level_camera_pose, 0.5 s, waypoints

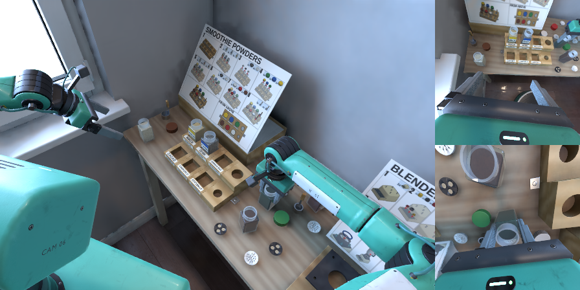R 182 766 468, 0 100 0, -67 0 74, 46. L -293 557 570, 52 79 33, 53 0 -85, 110. Base. Camera 1624, 2 75 66, 100 -2 0
R546692367500600500433500574046 L427639393552579533553500415110 B500500500

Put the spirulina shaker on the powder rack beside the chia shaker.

R545686367500600500431500573040
